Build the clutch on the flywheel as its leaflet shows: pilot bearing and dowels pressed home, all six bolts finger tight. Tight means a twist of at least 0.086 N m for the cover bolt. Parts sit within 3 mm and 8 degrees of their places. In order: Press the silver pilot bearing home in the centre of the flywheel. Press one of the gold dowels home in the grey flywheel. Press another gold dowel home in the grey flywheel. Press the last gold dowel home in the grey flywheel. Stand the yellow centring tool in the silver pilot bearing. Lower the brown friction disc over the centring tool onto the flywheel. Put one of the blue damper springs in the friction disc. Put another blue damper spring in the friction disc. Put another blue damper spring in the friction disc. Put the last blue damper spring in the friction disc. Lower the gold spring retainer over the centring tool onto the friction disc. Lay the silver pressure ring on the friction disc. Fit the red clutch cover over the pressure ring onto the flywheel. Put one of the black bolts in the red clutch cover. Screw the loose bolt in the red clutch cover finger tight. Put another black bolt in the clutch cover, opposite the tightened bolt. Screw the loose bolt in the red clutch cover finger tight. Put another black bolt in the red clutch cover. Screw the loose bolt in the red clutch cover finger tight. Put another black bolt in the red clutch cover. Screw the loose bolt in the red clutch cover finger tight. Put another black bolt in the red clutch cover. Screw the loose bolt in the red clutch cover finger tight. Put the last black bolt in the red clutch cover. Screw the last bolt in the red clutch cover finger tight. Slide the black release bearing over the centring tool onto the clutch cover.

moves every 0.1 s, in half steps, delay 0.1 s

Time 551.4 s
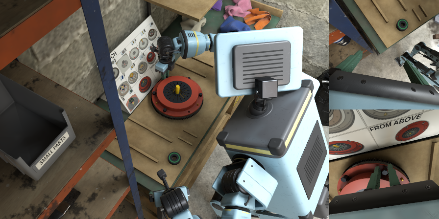C555 R499794505500600500553500585018e575746514 L502773347491588547598499520110e545766268

hold
R500500500500504500500
R502500500500528500500
R502500502500556500500
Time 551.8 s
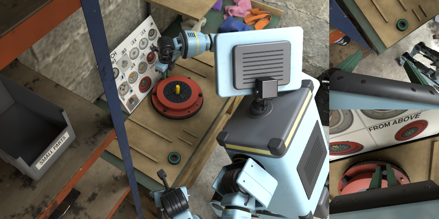C555 R499794505500600500556500583014e575746514 L502773347491588547598499520110e545766268

R504500501500570500500
R504500501500574500500
R504500501500574500500
R504500501500572500500
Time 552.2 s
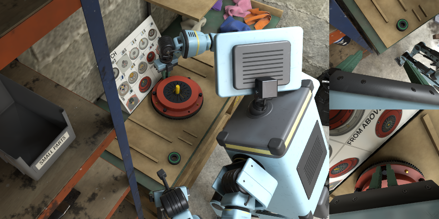C555 R499794506500600500590500544014e576746515 L502773347491588547598499520110e545766268

R502500500500568500500
R502500500500562500500
R500500500500538500500
R500500500500512500515
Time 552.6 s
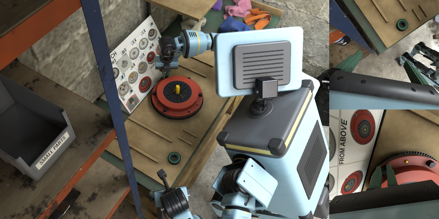C555 R500794506500600500600500499014e577746516 L502773347491588547598499520110e545766268

R498500500500502500507
hold
R500500500
R500500500500494500500
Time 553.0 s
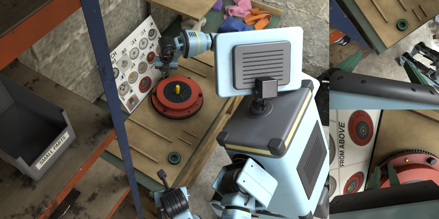C555 R500794506500600500600500496021e577746515 L502773347491588547598499520110e545766268

R498500500500470500500
R498500498500444500500
R498500498500430500500
R496500499500428500500
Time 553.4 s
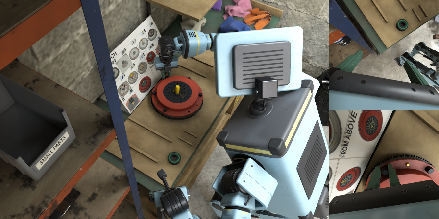C555 R500794506500600500597500524021e576746515 L502773347491588547598499520110e545766268

R496500499500426500500
R497500496500426500500
R497500496500430500500
R498500498500440500500
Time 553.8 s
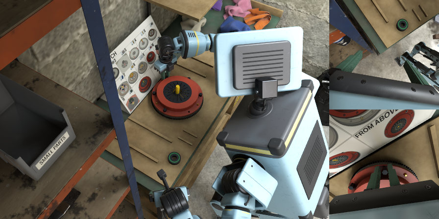C555 R499794506500600500571500571021e576747515 L502773347491588547598499520110e545766268

R500500498500464500500
R500500500500486500500
hold
hold
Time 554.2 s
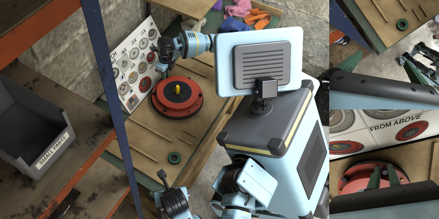C555 R499794505499600500552500585021e575747514 L502773347491588547598499520110e545766268

R500502498500502500479
hold
R500500500
hold
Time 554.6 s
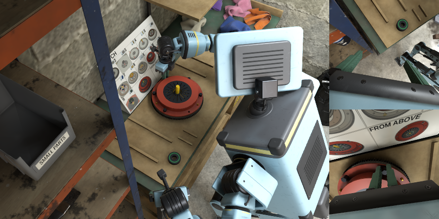C555 R499794505499600500553500585014e575747514 L502773347491588547598499520110e545766268

R500500500500504500500e500492500
R500500500500528500500
R502500502500556500500
R502500502500570500500
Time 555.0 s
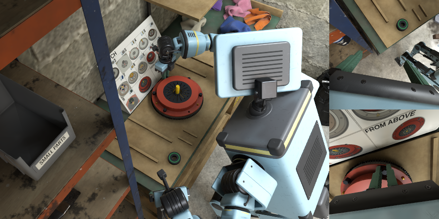C555 R499794506500600500564500577014e575746514 L502773347491588547598499520110e545767269

R504500501500574500500
R504500501500574500500
R504500499500574498500
R504500499500570500500
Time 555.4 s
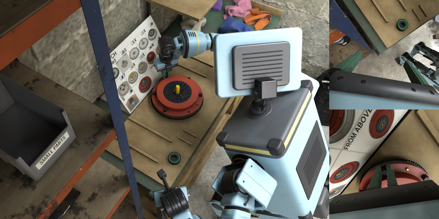C555 R500794506500600500595500532014e576746515 L502773347491588547598499520110e545767269

R502500500500560500500
R502500498500538500500
R500500498500514500514
R500500498500502500507
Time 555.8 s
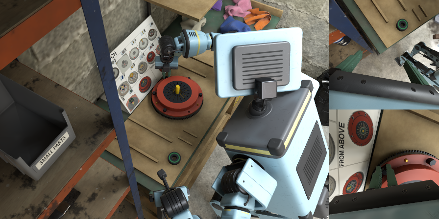C555 R500794506500600500600500496014e577746516 L502773347491588547598499520110e545767269

hold
hold
R498500502500494500500
R498500500500470500500
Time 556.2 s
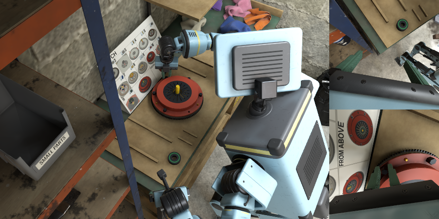C555 R500794506500600500600500497021e577746516 L502773347491588547598499520110e545767269

R496500499500444500500
R496500499500430500500
R496500499500426500500
R498500498500426500500
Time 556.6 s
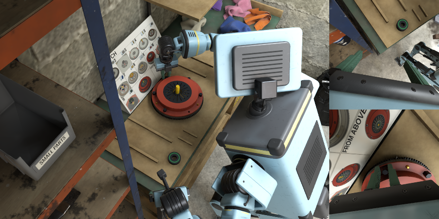C555 R499794506500600500593500537021e576746515 L502773347491588547598499520110e545767269

R497498496500426500500
R497498496500430500500
R497500496500438500500e497494496
R500500498500464500500
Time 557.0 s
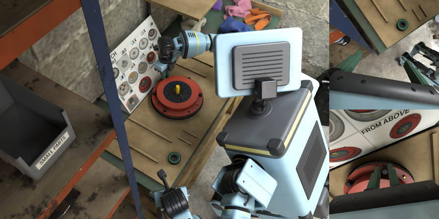C555 R499794505500600500561500579021e575747515 L502773347491588547598499520110e545767269

R500500500
hold
hold
R500500500500500500479
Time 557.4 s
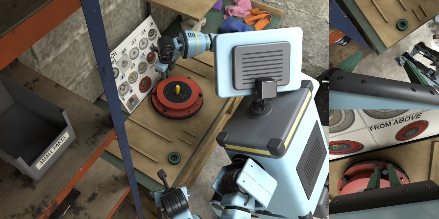C555 R499794505500600500553500585021e575746514 L502773347491588547598499520110e545767269

hold
hold
hold
R500500500500504500500
R500500500500530500500
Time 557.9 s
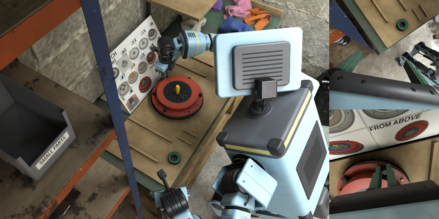C555 R499794505500600500553500585014e576746514 L502773347491588547598499520110e545767269

R500500502500556500500
R502500502500570500500
R502500502500574500500
R502500502500574500500
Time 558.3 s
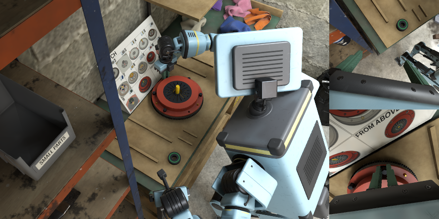C555 R499794506500600500578500562014e576746515 L502773347491588547598499520110e545767269

R504500501500574500500
R504500501500570500500
R504500501500560500500
R502500500500538500500
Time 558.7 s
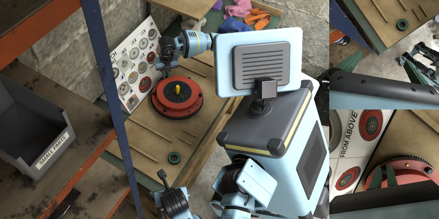C555 R500794506500600500599500513014e577746515 L502773347491588547598499520110e545767269

hold
hold
hold
R500500500500500500514
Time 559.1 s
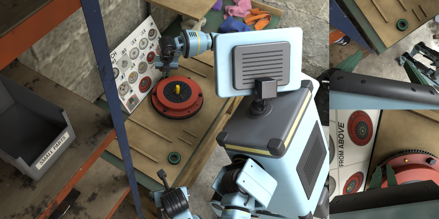C555 R500794506500600500600500497014e577746516 L502773347491588547598499520110e545767269

R500500500500500500507
hold
hold
R498500500500484500500
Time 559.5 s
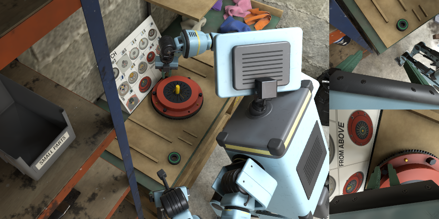C555 R500794506500600500600500497021e577746516 L502773347491588547598499520110e545767269

R496500501500456500500
R496500499500436500500
R496500499500428500500
R496498499500426500500
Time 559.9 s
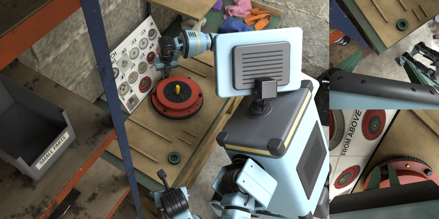C555 R500794506500600500595500530021e576746515 L502773347491588547598499520110e545767269

R496498499500424500500
R498500498500428500500
R499502496500434500500
R499500496500452500500
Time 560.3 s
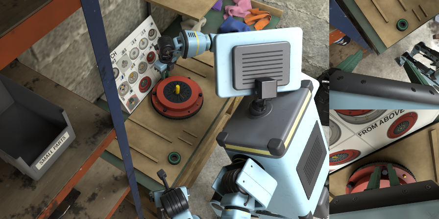C555 R499794506500600500566500575021e576747515 L502773347491588547598499520110e545767269

R500500498500476500500
hold
hold
R500500500500500500479
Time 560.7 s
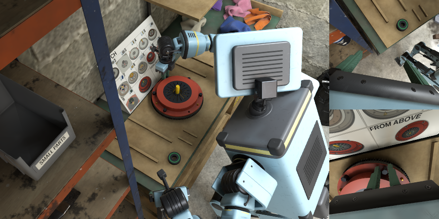C555 R499794505499600500553500585021e575747514 L502773347491588547598499520110e545767269

hold
hold
hold
R500500500500506500500
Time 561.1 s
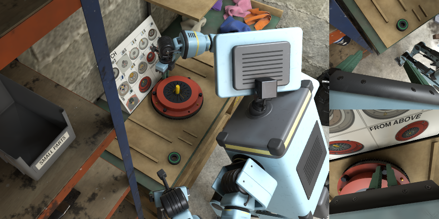C555 R499794505499600500553500585014e575747515 L502773347491588547598499520110e545767269

R500500502500530500500e498490498
R501500504500556500500
R503500504500570500500
R503498504500574500500
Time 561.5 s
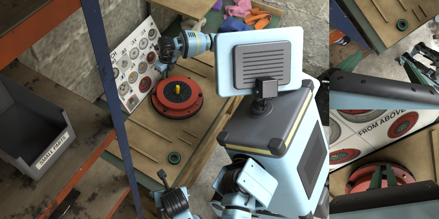C555 R499794506500600500574500567014e576746515 L502773347491588547598499520110e545766268

R502498502500574500500
R502498502500574500500
R504498501500570500500
R504498501500562500500
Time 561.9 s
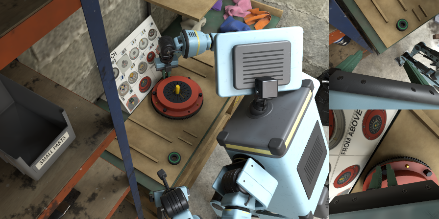C555 R500794506500600500598500519014e576746515 L502773347491588547598499520110e545766268

R502498500500536500500
R500498500500512500515
R500498500500502500507
hold
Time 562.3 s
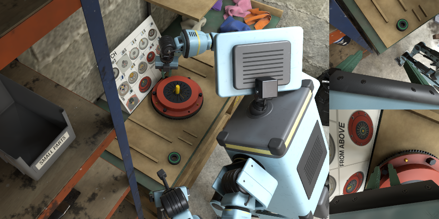C555 R500794506500600500600500497028e577745516 L502773347491588547598499520110e545766268

hold
R500502500500494500500
R498502500500470500500
R496502499500444500500
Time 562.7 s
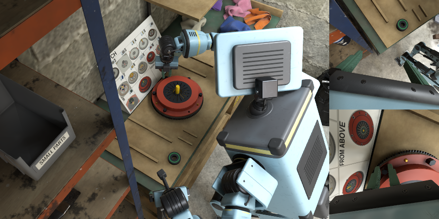C555 R500794506500600500600500501021e577745516 L502773347491588547598499520110e545766268

R496500499500430500500
R496500499500426500500
R496500499500426500500
R498500498500428500500
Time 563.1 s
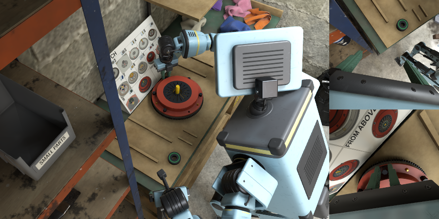C555 R499794506500600500587500550021e576746515 L502773347491588547598499520110e545766268

R498500498502430500500
R497502496502438500500
R499502496500462500500
hold
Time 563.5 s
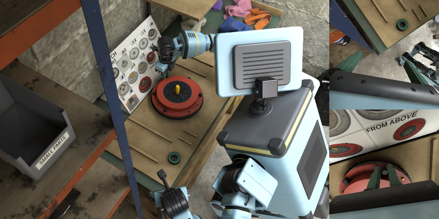C555 R499794505500600501555500584021e575747514 L502773347491588547598499520110e545766268

hold
hold
R500500500500500500479
hold
hold
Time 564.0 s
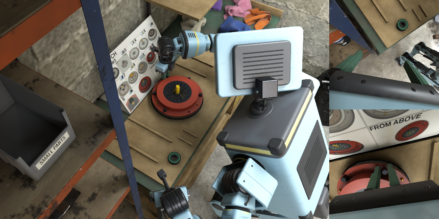C555 R499794505499600500552500585015e576747514 L502773347491588547598499520110e545766268

hold
R500500502500516500500
R500498502500544500500
R501498504500564500500
